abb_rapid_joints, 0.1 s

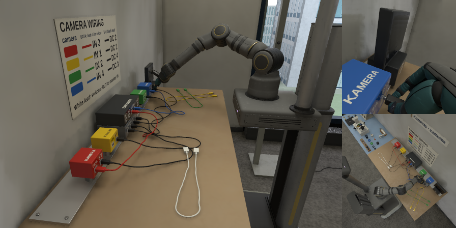R joints 42 65 41 82 66 -56 -22, 618 -235 66, 53 -9 -84, -5 -100 8, 0, tips 10 32 104, 13 50 106, 6 38 53. Torso joints 593. Base. Camera 331 1072 495, 13 -90 -41, -99 -14 1
MoveAbsJ [42.1,64.8,41.0,82.3,66.3,-55.8,-22.3], vmax, fine, tool0;
g_MoveTo 0.0;
Set_thumb [9.9,31.9,103.5];
Set_index [13.1,49.8,105.6];
Set_middle [5.6,37.6,52.7];
Set_torso [593.3];
Set_base [0.0,0.0,0.0];

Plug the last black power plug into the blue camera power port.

MoveAbsJ [41.5,65.4,41.1,80.9,66.3,-55.5,-22.9], vmax, fine, tool0;
Set_thumb [20.9,58.9,89.5];
Set_index [19.1,20.8,89.6];
Set_middle [5.6,37.7,52.6];
Set_base [0.1,0.0,0.0];
